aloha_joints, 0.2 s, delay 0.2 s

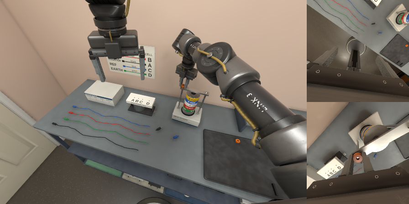R joints 98 -1 -139 22 -76 48 164, 702 -240 281, 0 0 -100, -74 -67 0, 24. L joints 157 -1 -138 102 -28 57 -164, 453 60 529, 0 0 -100, 0 -100 0, 110. Torso joints 923. Base. Camera 130 -7 740, 69 -6 -72, -9 -100 0
[2.736, -0.013, -2.403, 1.781, -0.487, 0.990, -2.858, 1.00, 1.702, -0.020, -2.421, 0.385, -1.333, 0.837, 2.859, 0.22, 0.923, 0.000, 0.000, 0.000]

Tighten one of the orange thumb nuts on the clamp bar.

[2.737, -0.011, -2.404, 1.783, -0.487, 0.990, -2.859, 1.00, 1.756, 0.031, -2.418, 0.564, -1.228, 0.801, 2.420, 0.12, 0.923, 0.000, 0.000, 0.000]
